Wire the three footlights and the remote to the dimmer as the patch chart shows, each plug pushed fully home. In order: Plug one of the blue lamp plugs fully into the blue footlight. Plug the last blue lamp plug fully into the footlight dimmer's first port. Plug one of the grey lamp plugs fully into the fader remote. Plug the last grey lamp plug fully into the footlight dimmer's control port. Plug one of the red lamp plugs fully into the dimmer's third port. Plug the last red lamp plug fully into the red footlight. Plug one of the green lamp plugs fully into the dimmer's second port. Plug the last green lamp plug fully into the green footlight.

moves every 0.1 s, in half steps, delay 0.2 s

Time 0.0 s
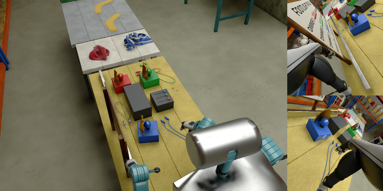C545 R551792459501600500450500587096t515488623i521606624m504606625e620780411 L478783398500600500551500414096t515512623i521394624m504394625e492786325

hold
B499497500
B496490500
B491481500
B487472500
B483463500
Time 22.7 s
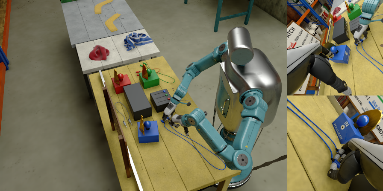C545 R526837526487599501427491432003t517533606i518559608m506543574e578797609 L537778462500600500576500435072t515512623i515395624m506457574e600766404

Rm500500497
Rt500505499i501494498m500500497
Rt500504499m500500497
Rm500500497
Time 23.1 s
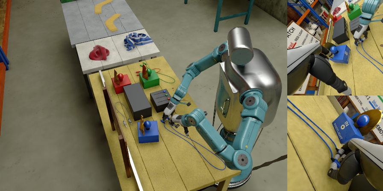C545 R526837526487599501427492432002t518534605i518558607m506543571e578797609 L536778462500600500576500435072t515512623i515395624m506457574e600766404

Ri501494497m500500497
R500500500
R500492500m500500497
R500482500
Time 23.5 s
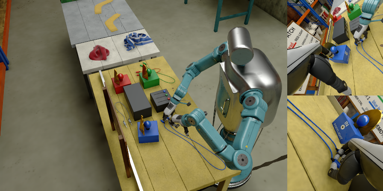C545 R526837526487599501427492432002t518534605i519558608m506544567e578797609 L536778462500600500576500435072t515512623i515395624m506457574e600766404

R497466499m500500497
R497456499
R499450498e479480502
R500456500m500501499
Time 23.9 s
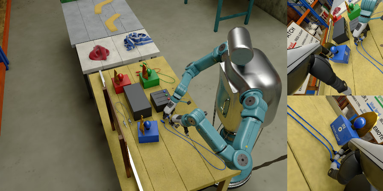C545 R526832526487599501427492432002t518534606i519558608m507544564e577796609 L536778462500600500576500435072t515512623i515395624m506457574e600766404

R500474500
hold
hold
hold
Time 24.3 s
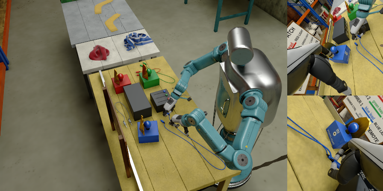C545 R526825526487599501427492432002t518534606i519558608m506544563e573793609 L536778462500600500576500435072t515512623i515395624m506457574e600766404

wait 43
R497478490499490498500t501507497i501493497 L473500509505498497500
R495454480501480497500i501492496 L442502517513494496500
R490436474500472496500t501508496i501491496 L411500523519492493500
R490426467500466496500t501509496 L395500527522490491500
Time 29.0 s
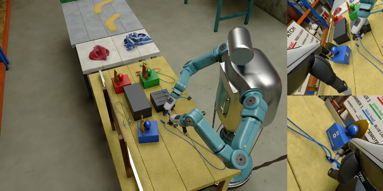C545 R525821524488599501430492429002t518534606i518558608m506545563e572792609 L533778463501600503577501436072t515512623i515395624m506457574e598767405

R490420461500464496500 L391500527525490492500
R491422455502464495500 L392500526526490494500
R491434444502462495500 L392500524524490495500
R487456437502462495500 L391506522524490495500
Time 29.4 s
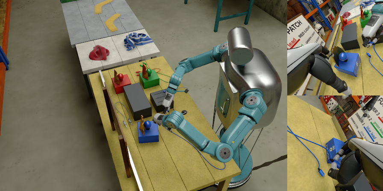C545 R523806517491600499450494414002t518534606i518557608m506545563e563783604 L511778469508598521581506442072t515512623i515395624m506457574e584769417

R484502441502464495500 L400524522523492498500
R486546449502464495500 L414550520520492499500
R487572455501462497500 L448580512511494499500
R489582459501464497500 L480602505
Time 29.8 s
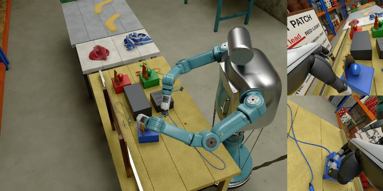C545 R521801504496600499475498403002t518534606i518557608m506545563e556774592 L489781475511592538585512448072t515512623i515395624m506457574e570765432

R491584462503468496500 L496612500
R491582469502472499500e508498438 L499608498
R493572481501482502500e505494460 L500590500
R496554491e503496479 L501566502
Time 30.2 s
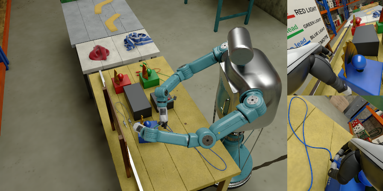C545 R519818495499600500501500400002t518534606i518557608m506545563e557775578 L484803476511590541586513450072t515512623i515395624m506457574e569770439

R499530498e501500493 L501534502
R500510500500500500500
hold
L500500500
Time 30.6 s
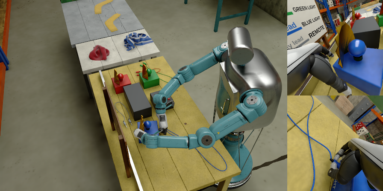C545 R518828494498600500507500400002t518534606i518557608m506545563e558774572 L484815476510591541586513450072t515512623i515395624m506457574e570774442

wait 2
R498500501 L502502499
R489500501 L504516500
R482498500 L505530502
R482498500e494480483 L505536502
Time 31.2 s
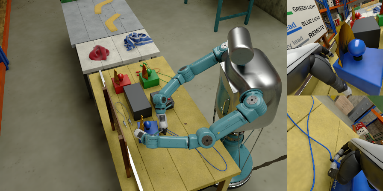C545 R518828494499600500507500400002t518534606i518557608m506545563e558774572 L485815476510591541586513450072t515512623i515395624m506457574e570774442

R485500501e493480486 L507532501
R489498501500500500500e496490491 L505520502
hold
hold
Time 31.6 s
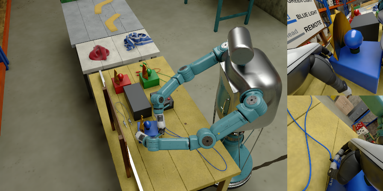C545 R514828494499600500507500400002t519534606i518557608m506545563e558771569 L486822476510591541586513450072t515512623i515395624m506457574e571777443

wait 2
Lm501499501
hold
Rt500510495i502490494
R492500502498498510500t500515491i503485490 L504504503
R490500503499498521500t501517490i504484489e490498534 L508504503
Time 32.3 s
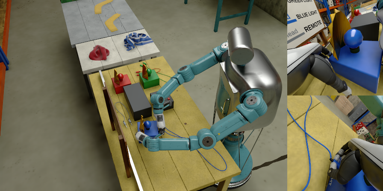C545 R514828494499600500507500400002t519534606i518557608m506545563e558771568 L486822476509591541586514451072t515512623i515395624m507456574e571778443

R491498504498498528500t501518490i504483489e490498543 L511504504
R491496504498496528500e492502539 L512504505
R489496505497496526500e496504533 L513504505500502500500
R487494504495496527500 L513504505i502504502
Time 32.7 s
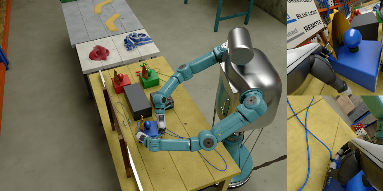C545 R513828494487599499509501400001t519535606i518557608m506545563e556771574 L487822476509591541586514451073t515512623i515392623m507456575e572779442

R484494503496496529500 L513504505i502506503m499501499
R484494503496498529500 L516504506i503509504
R482492504496500520500 L521504506i504512505
R478490506 L526506503i506514506m499500500
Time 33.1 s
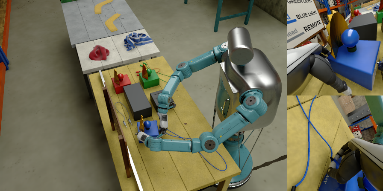C545 R512828494469595497512501401001t521535606i518557608m506545563e556773580 L488822477509590542586514452076t515512623i512387620m507456575e574781440

R476490505 L529508504i507517507
R472492502 L531512505i507520508
R474492502 L532510507i508524510m501500500
R474492502 L536510509i509529511
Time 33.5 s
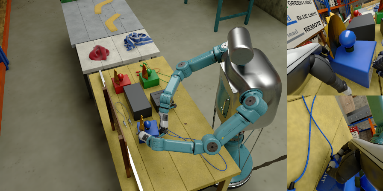C545 R511828494462592495513501401001t523535606i518557608m506545563e556773583 L491821477508590542587514452077t515512623i511383618m506457574e577784437

L531512509i510533513
R474492502499502503500 L526518507i510538514
Li511539515
Li511539515
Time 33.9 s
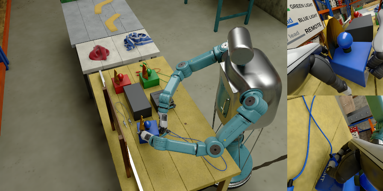C545 R510828494461592495514501401001t524535606i518557608m506544563e556773582 L494820477506590543587516454080t515512623i510377614m506457574e581786435

hold
R482494500 L511530504
R487496500 L495528504
R491498500 L484528503i503531508
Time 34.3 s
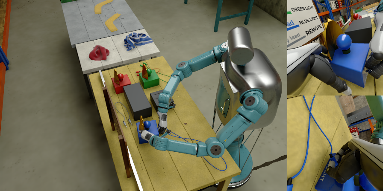C545 R509827494461592495514500401001t524535606i518557608m506544563e556773582 L494819477505590544587518454076t515512623i518386620m506457574e581786434

R496498500 L479532502
R498498501 L474534502i498523505
R502500499 L471534501i495518503
R502500499 L476536501i492512502
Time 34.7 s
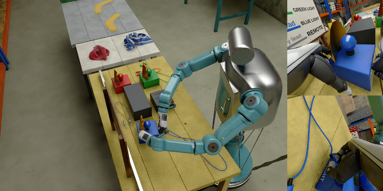C545 R510827495460592495513500401001t523535606i518557609m506544563e556773582 L490818477505589545586519453070t515512623i524397625m506457574e577783438

Li490506501
Li489503500
Li488500499
Li487497499
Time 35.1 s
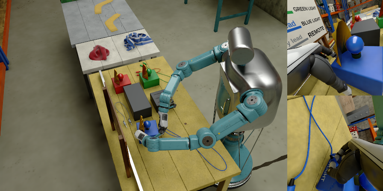C545 R510827495460592495513500401001t521535606i518557609m506544563e556773583 L484817477506589546585520451065t515512623i527409628m506457574e570777443

L502528495i486496498
R498500501500498500500 L503494501i491496498
R497498504501496502500 L503444501i494494497
R494500505500494500500 L499422498i500492498
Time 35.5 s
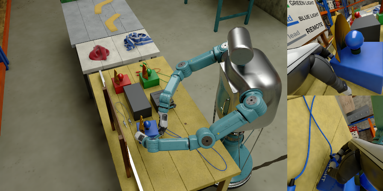C545 R510828495461592495513500401001t521535606i518557609m506544563e556774583 L485821477507590543585517450067t515512623i516404627m506457574e570777444

R494500505 L497412499i502493498e495470476
L500400500i503493498
Rt501517490 L506392504497502499500i504495499
L509390509496506500500
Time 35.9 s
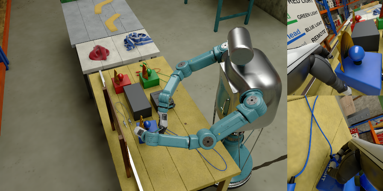C545 R510828495461592494516500401001t521535606i518557609m506544563e556773583 L485806477509591541586514450069t515512623i512399625m507457574e570773440

L509416509495506503500
L504460505
hold
hold
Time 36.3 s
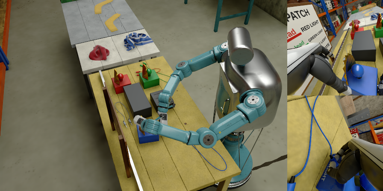C545 R510828495461592494516500401001t521535606i518557609m506544563e556773583 L486785478509592538584513448071t515512623i515395624m507457574e568765436

hold
hold
Rt500513493i503486491 L512498512491512504500t500493502i500502501
R495496504t500505498i501495498 L526494521480522510500t500487501i500508501
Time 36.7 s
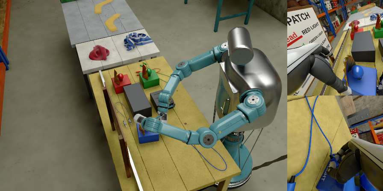C545 R510828495461592494516500401001t521535606i518557609m506544563e556773583 L487783478509592538584513447072t515512623i516394624m507457574e568765436

R496476506t500499500i500501500 L532492524475526512500t500485500i500511501
R498452514500504500500 L535496525476526514500t500489498i500512501
R506440539500512496500t500497501i500501499 L535500525477526516500t500492493i500513492
R516442565502522490500t499493501i499508499m500499504e491470573 L535502525478526515500t500490487i500513486
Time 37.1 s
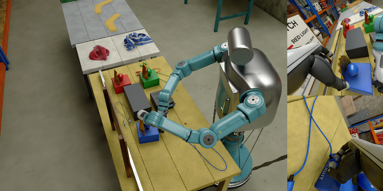C545 R510824496461592494516500401001t521535606i518558609m506544563e556773584 L492783481507597523574511433053t515499624i516404625m507457574e568765436

R522444585502528486500t497492500i499509499m500500506 L536500527479526517500t500489485i500512483
R528448593501530484500t497495499i499507499m500500506 L536498527480528519500t501490488i501510489
R530448597499532485500m500500506 L535498525483528520500t501488493i501510495
R528446598499532485500m500500505 L534500524483526520500t501490497i501510499
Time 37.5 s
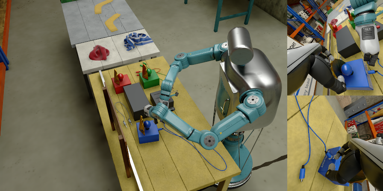C545 R513812511467594500499500400011t519528607i517565608m506544567e554767598 L499783486497600506558507419032t516486611i516421610m507457574e570767434

R527448596499532485500m500499504 L534500524485526520500t500495499i500505500
R527448596497532484500m500500503 L534500524486528522500t500499500i500504500
R526448594497532484500t499500501e535468581 L534500524486528522500i500502500
R525450592497532484500e540466576 L534504524488526521500
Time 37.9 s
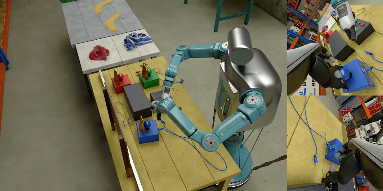C545 R520800532478597505476500403013t518527606i517567608m506543573e558762617 L506783491481598496540504408018t517476606i517431608m507457574e572769432

R526450594495532485500e546468576 L531530523490524520500t500499500
R525448597495532485500 L527562518493522517500t500498499i500503499m500500499e528534484
R525448597493532486500 L513586509496514511500t500498500i500500499m499500500
R523448593494532487500 L503598501i500501499
